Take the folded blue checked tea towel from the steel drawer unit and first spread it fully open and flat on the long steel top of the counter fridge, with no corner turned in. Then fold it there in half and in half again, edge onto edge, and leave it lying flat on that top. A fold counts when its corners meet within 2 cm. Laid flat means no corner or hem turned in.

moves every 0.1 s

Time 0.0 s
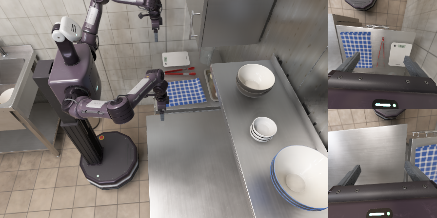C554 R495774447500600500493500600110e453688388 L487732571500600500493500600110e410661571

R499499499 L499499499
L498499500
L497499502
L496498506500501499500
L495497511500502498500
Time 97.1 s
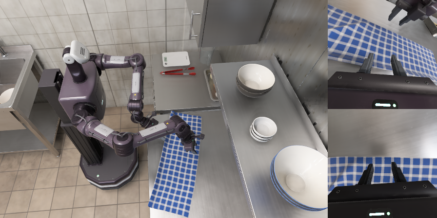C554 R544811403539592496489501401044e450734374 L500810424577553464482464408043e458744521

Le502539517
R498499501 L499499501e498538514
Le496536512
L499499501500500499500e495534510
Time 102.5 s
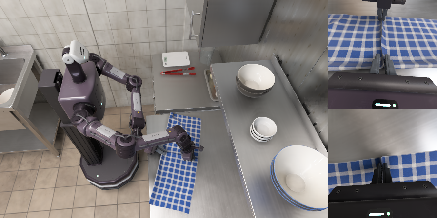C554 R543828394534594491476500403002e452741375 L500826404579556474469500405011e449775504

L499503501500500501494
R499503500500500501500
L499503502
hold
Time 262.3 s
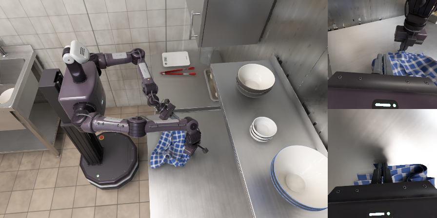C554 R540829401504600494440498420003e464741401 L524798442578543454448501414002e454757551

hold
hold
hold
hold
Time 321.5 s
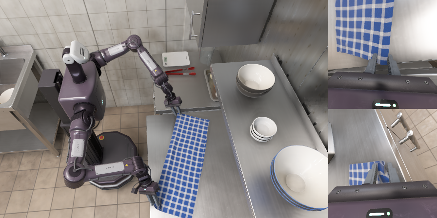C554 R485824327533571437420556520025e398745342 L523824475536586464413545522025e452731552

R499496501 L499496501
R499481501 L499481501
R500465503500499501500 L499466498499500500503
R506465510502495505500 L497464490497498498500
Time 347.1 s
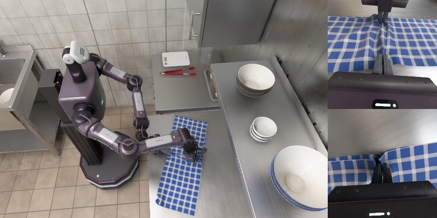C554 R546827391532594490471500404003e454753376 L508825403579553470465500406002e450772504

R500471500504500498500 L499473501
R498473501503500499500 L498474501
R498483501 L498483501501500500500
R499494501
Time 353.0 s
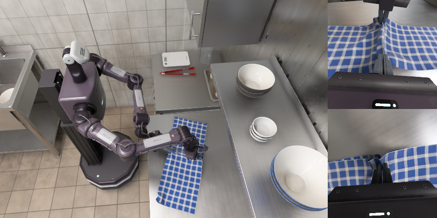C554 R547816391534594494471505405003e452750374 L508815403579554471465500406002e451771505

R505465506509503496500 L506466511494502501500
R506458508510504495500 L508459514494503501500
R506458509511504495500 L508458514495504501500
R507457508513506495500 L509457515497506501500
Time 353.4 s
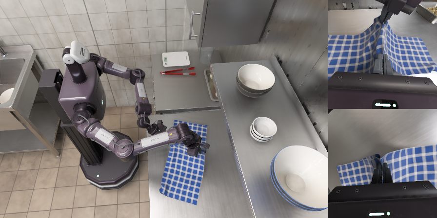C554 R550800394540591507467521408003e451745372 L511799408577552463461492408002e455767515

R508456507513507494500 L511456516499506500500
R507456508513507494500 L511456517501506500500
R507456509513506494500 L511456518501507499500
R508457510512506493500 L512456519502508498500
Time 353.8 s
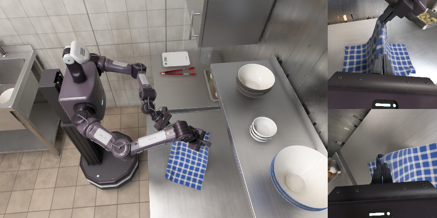C554 R553783397548586519461540417003e450741371 L516782414573552456453492412002e457761522

R508458512511507493500 L514457521504508498500
R509459512511508493500 L515459523505508498500
R510460513510508493500 L515460524506508497500
R510462515509508494500 L517462525507508495500
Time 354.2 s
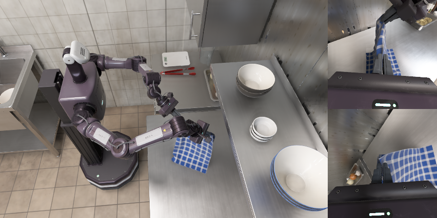C554 R559762402560575527457559432003e450738371 L524762425569553450441501419002e458751528

R510464516509509494500 L518464526508509494500e500480510
R511468516508509494500 L519467528508509494500
R511473518507509494500 L519472529508509494500
R512478520506509495500 L520478530507509493500
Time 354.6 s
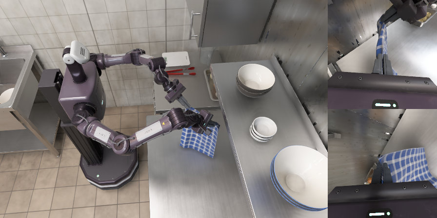C554 R564748409570566527454571447003e451736374 L533747436566553447431516429002e458742534

R513483522505508496500 L521483531507508492500
R514489523503508496500 L522489532508508491500
R514493524503508496500 L522493532508508491500
R514496525503508496500 L522496533507508491500
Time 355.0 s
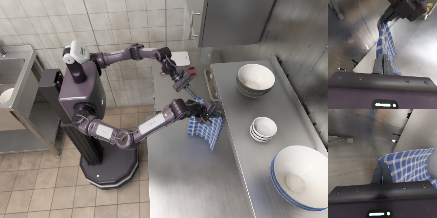C554 R570744418576561523452576456003e455735381 L543743448566551445426531440002e456739541

R515497525502508496500 L523498533508508490500
R515498525502508497500 L523498534508507489500
R513498524502507497500 L521498532508507489500
R507498515502505497500 L512498520
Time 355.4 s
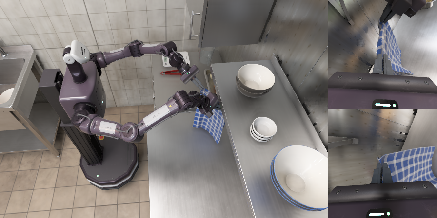C554 R578743430582556515451580466003e459734390 L555742464567547443426551456002e455738548

L502498507502501498500
L497499499
hold
hold
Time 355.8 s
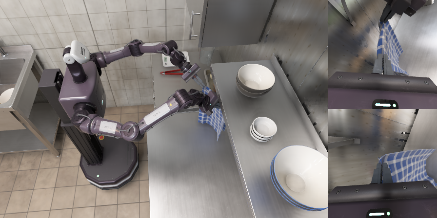C554 R579743431583555514452581468003e460734390 L556742465568547443427553457002e455738548

hold
hold
hold
hold
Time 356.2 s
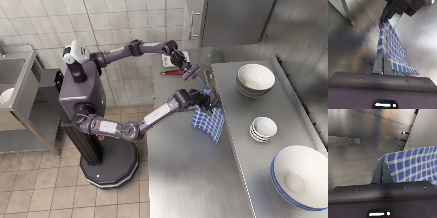C554 R579743431582555514452581468003e460735391 L556742465567547443427553457002e455738548

hold
hold
hold
hold
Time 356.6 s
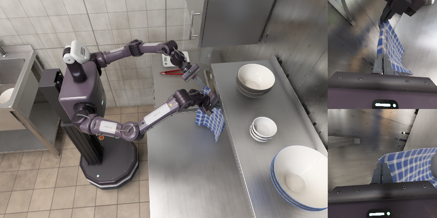C554 R579743431582555514452581468003e460735390 L556742465568547443427553457002e455738548

hold
hold
hold
hold
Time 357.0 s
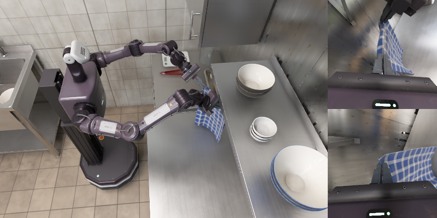C554 R579743431582555514452581468003e460735390 L556742465568547443427553457002e455738548

hold
hold
hold
hold
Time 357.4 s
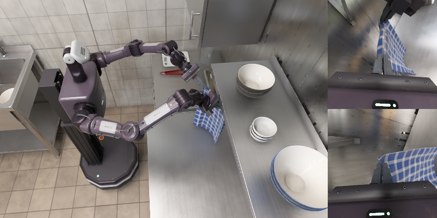C554 R579743431582555514452581468003e460735390 L556742465567547443427553457002e455738548

hold
hold
hold
hold
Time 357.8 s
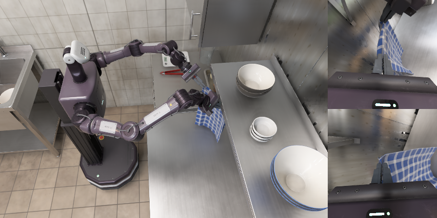C554 R579743431582555514452581468003e460735390 L556742465567547443427553457002e455738548

hold
hold
hold
hold
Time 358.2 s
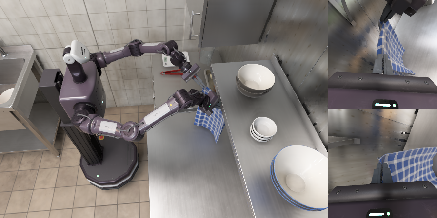C554 R579743431582555514452581468003e460735390 L556742465568547443427553457002e455738548

hold
hold
hold
hold
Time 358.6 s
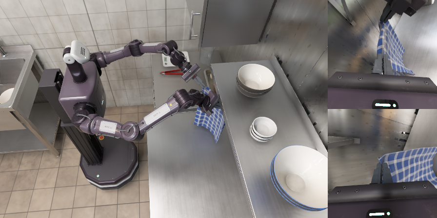C554 R579743431582555514452581468003e460735390 L556742465568547443427553457002e455738548

hold
hold
hold
hold
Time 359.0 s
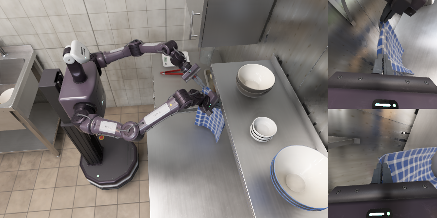C554 R579743431582555514452581468003e460735390 L556742465568547443427553457002e455738548

hold
hold
hold
hold
hold
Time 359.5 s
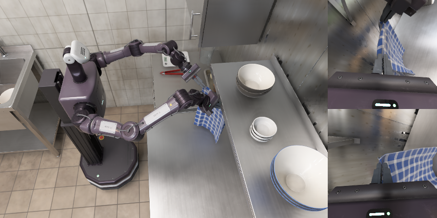C554 R579743431582555514452581468003e460735390 L556742465568547443427553457002e455738548

R502507504499496500500 L497508500500496500500
R505516506499492500500 L496516499500492500500
R500519501500494500500 L492518496499494500500
R491516494500497501500 L487516492499497501500
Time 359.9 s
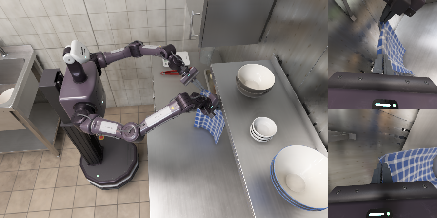C554 R580749432581555520454581463003e460737390 L554748464571547448430552451002e455742550

R483511488 L482512488
R477508484499500500500 L477508485500500501500
R475506482499500501500e489505477 L475505482
R474504481 L474504481500500501500
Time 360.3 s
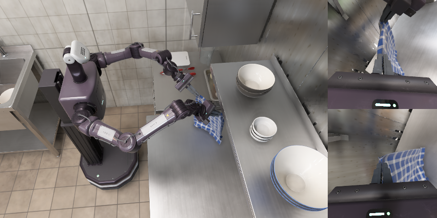C554 R572753425580557520453580462003e455742378 L546752457571548449430551450002e455745551

R474503481499500501500 L474505482
R474505481 L474505482499500500500
R474507481498500502500 L474507482
R473510481 L474509481500500501500
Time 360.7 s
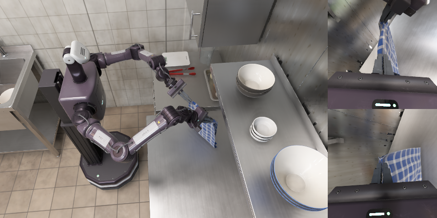C554 R561756416579559519452578461003e447745367 L535755448571548448430550450002e455747549

R473512481498500502500 L474513481e504510490
R473516480498500503500 L473516480499500501500
R474518481498500503500 L473518481
R474519481497500503500 L474519482499500501500
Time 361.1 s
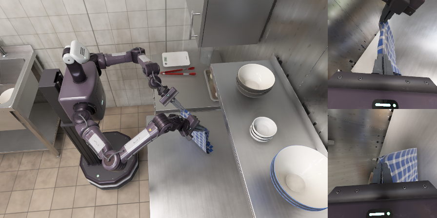C554 R550763407577562518449575458003e438748358 L523762439570548448429549449002e456751546

R474520481497500503500 L474520482499500501500
R474522482497500503500 L475521482499500501500
R476523482497501504500 L476523482499500501500
R477524483497501504500 L477525483499500501500
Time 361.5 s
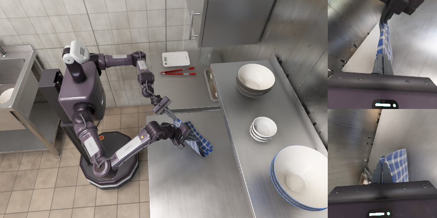C554 R539773398574566514445571456003e428750351 L513772430570549447428547448002e457756542

R478526484497500504500 L478526485498500502500
R478526485497500503500 L478526485
R478526485497500503500 L478526485499500501500
R478526484497500504500 L478526484498500502500
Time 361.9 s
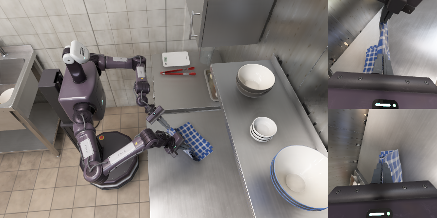C554 R529786391570571511441566453003e418751347 L503785423568549446427544447002e457762538

R479526484497500504500 L479527485
R480528485496500505500 L479527485498501502500
R481528486496500505500 L480528486498501503500
R481529487496500505500 L481529487498500503500
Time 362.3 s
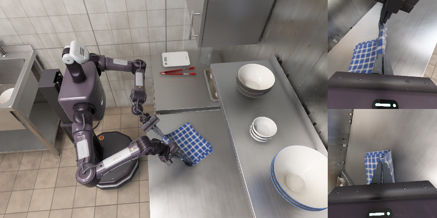C554 R521798384565576507437559449003e410751344 L495797416566551445425539447002e456767534

R481530487496500505500 L481530487498500502500
R482530487495500505500 L482530488498500502500
R483530488495500506500 L483531488498500503500
R483530488495500506500 L483531488497500503500e497511489
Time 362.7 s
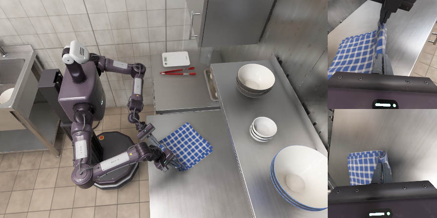C554 R513812378558581502432550446003e406751343 L487812409564552444424535445002e455771529

R483531487495500506500 L482530488497500502500
R484528489496500506500 L484528489498500502500
R489517493 L489517493
R496504498499500501500
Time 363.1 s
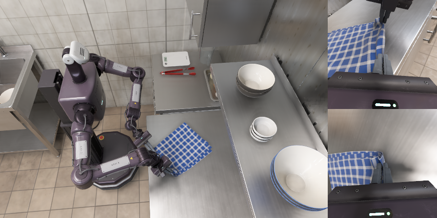C554 R507824373552586498429541443003e404752343 L481823404563552442423531444002e454774524

hold
hold
hold
hold
R500500501
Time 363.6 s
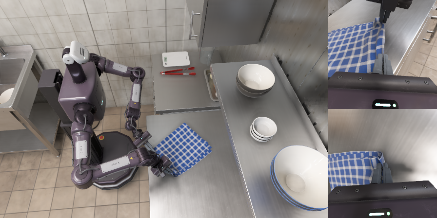C554 R507824373551586497429541443003e405752343 L481823405563552442423531444002e454774524

L500499501
hold
L499499501
R499499500
hold
R499499500500500500505 L499499501500500500510
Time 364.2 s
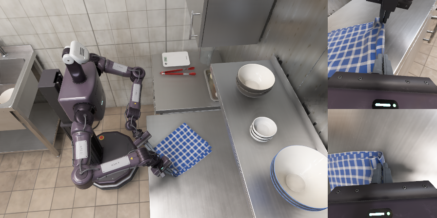C554 R507824373551586497429541443003e405752343 L481823405563552442423531444002e454774524

L499499501500500500506
R500499501500500500509 L499499501499500500510
hold
hold
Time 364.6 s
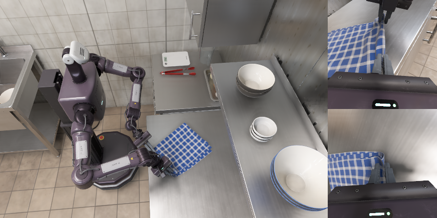C554 R507824373551586498429541443012e405752343 L481823405563551442423531444006e454774524

hold
hold
hold
R499499501500500499506 L499500500500500500506
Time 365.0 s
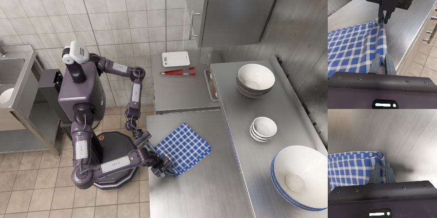C554 R507824373551586498429541443012e405752343 L481823405563551442423531444012e454774524

hold
L499499501
hold
hold
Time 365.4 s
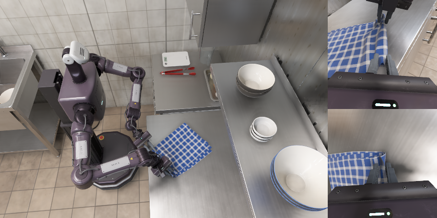C554 R507824373552586498429541443018e405752343 L481823404563551442423531444018e454774524

hold
R498499501499500500507 L499499501500500500507
hold
R499498501500500500500
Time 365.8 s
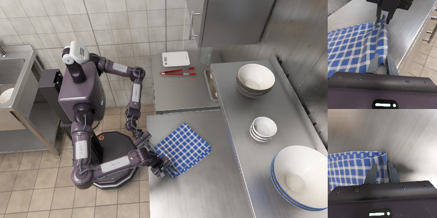C554 R507824373552586497429541443025e405752343 L481823404563552442423530444018e454774524

hold
hold
hold
R499489501 L499489501
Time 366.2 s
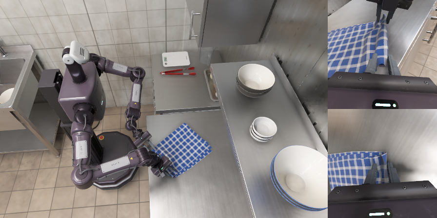C554 R507824373552586497429541443025e405752343 L481823405563552442423530444025e454774524

R499472501 L499472501
R502464504503502501503 L501462506500499500500
R508468510508507502500 L505464514499497501503
R515479517513512504504 L512471523498495503505
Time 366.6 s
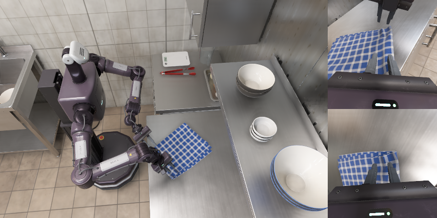C554 R509811374550586500426543449025e407752343 L482809407564552443424530442025e454774527

R522490523518516506500e535505510 L517480530497494504500
R525496526520518507505e538504513 L519485534497493504507e495510523
R526497527519519507500 L519485535496492504500
R524497527517520508500 L518485536496492504500
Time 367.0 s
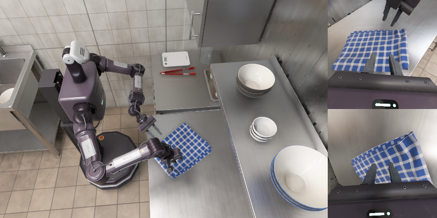C554 R519809384544589511413545479030e422754349 L490803420565553446428523435032e452779538

R524495527516520509500 L518485536497492504500
R525495527515520509504 L519486536496492504504
R525496527514519509500e536497526 L519486535496491504500
R525496527513520509500e531489526 L519485535496491504503
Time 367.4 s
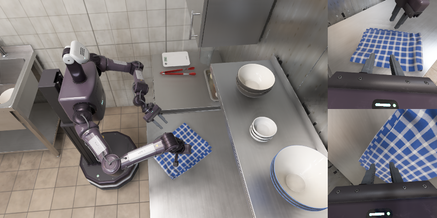C554 R532808397535591522407530521034e438755359 L500795437569554452437513424036e449781546

R525496526512520508500e530487527 L519485535496491503500
R525496527511520508504e530486530 L518485536497491503500
R524496527510521508500e528486534 L518485536497491503500e498497505
R524496526509521507500e526487536 L519485536496491503505e496499512
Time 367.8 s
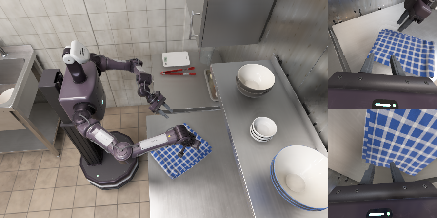C554 R544806409531591528417512554038e451748371 L509789453572556459447505415039e448780552

R525496526508521507500e525489539 L519486536495491502500
R519497521506516505500 L514489527497492501500
R507498510 L505495513499496501500
R499499501501501500503
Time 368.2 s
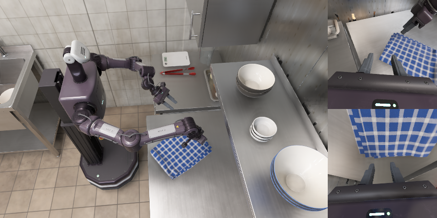C554 R552806417530591529430500572038e458745383 L515785465575556463456499410044e446779556

hold
hold
L499499501
R499499502499500499503
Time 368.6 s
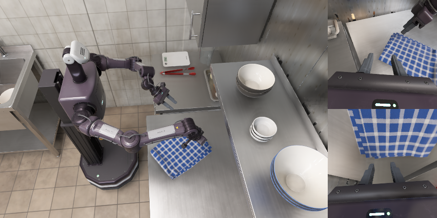C554 R552806417530591530430500572041e458745383 L515785464575556464456500410044e446779556

hold
R497499500500500500500
hold
R498499501
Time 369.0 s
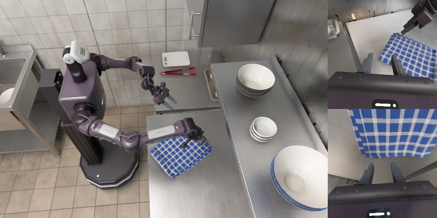C554 R552806417531591529430500572041e458745383 L515785464575556464456500410044e446779556

hold
hold
R498504501e502505505 L499504501e500505501
R498512501e502513505 L499512501e500513501
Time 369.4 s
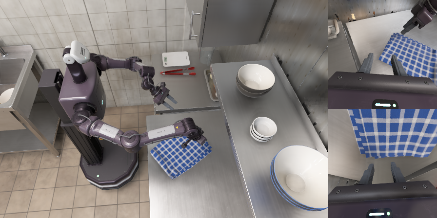C554 R552806417531591529430500572041e458746383 L515786464575556464456500410044e446780556

R498519501e502519505 L499520501e499520501
R498522501e502521505 L499522501e498521502
R498521501e502520505 L498520501e499519502
R498514501e502518505 L498514501e501517500
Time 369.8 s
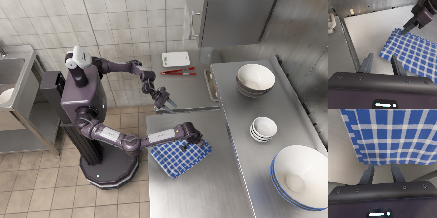C554 R552815417530591529430500572041e458755383 L515795464575556464456500410044e446789557

R498506501e503511506 L498506501e502512498
hold
L499499501
hold
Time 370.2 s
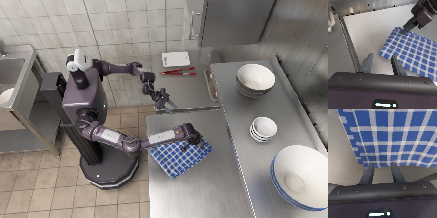C554 R552818417531591529430500572041e458757383 L515797464575556464456500410044e446792556

hold
R498514501
R497525502
R497518501
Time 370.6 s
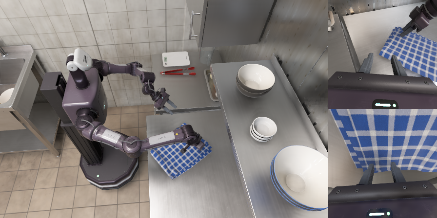C554 R552824417530591529430500572041e458760383 L515797464575556464456500410044e446792556

hold
hold
hold
hold
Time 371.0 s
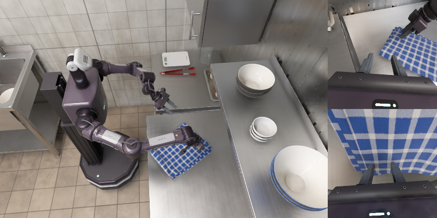C554 R552825417531591529430500572041e457761382 L515797464575556464456500410044e446792556

hold
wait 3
R498501501
R498503501
R498504501
